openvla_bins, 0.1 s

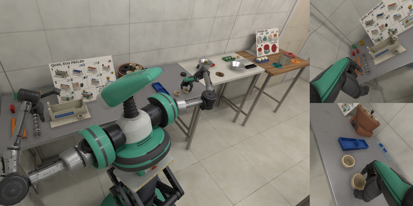R 251 -109 1571, -9 77 63, -88 -35 31, 29, tips 15 15 124, 15 75 125, 6 43 71, -9 41 63, -21 39 57. L -550 62 932, -8 77 63, 61 54 -58, 30, tips 15 -16 124, 15 -77 126, 7 -44 74, -10 -40 66, -21 -39 59. Base. Camera 920, 9 -77 -63

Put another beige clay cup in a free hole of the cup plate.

121 121 123 128 131 130 37 128 128 128 128 128 128 128 128 128 128 128 128 128 128 128 128 128 128 128 128 128 80 128 128 128 128 128 128 128 128 128 128 128 128 128 128 128 128 128 128
